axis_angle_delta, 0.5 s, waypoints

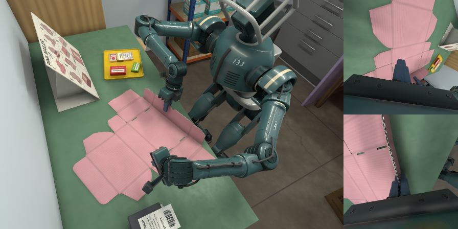R 395 -34 47, 23 6 -97, -94 -23 -24, 3. L 592 203 116, 1 -59 -81, 1 -81 59, 0. Base. Camera 767 487 823, -38 -49 -79, -84 54 7

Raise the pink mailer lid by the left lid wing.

right position: -3.1 -0.3 0.5; rotation: 0.20 0.03 -0.98 6.9; gripper: 0.0
left position: 0.6 -0.7 -2.2; rotation: -0.87 -0.12 0.48 6.0; gripper: 0.1
base: 0.0 0.0 0.0
